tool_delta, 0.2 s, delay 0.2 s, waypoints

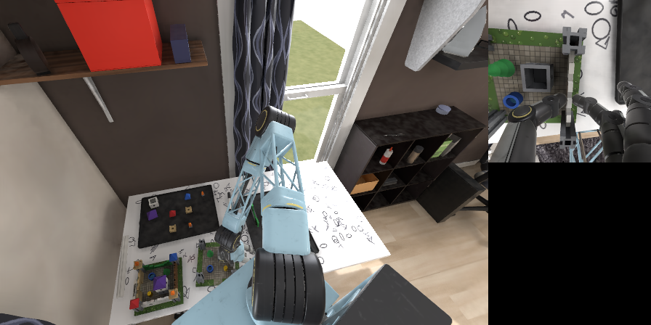R -49 1106 406, 5 100 4, 100 -5 7, 8, tips 0 -18 175, 30 94 176, 0 14 177, -30 96 176. Base. Camera 1166, 0 72 69, 100 0 0

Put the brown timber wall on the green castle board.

R500500496500500501509t500495501i500518491m500505501r500518490 B501500500
